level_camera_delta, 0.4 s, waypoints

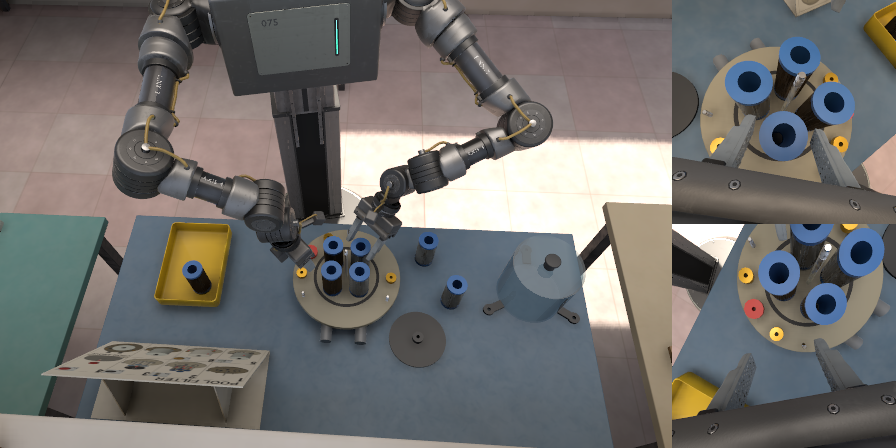R -112 1118 563, 15 98 14, 67 0 -74, 68. L 38 1161 612, -43 82 -38, -67 0 74, 64. Base. Camera 1319, -2 86 50, 100 2 0

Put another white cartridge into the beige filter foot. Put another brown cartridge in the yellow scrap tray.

R571499482499500500500 L561466513512500486510 B500500500
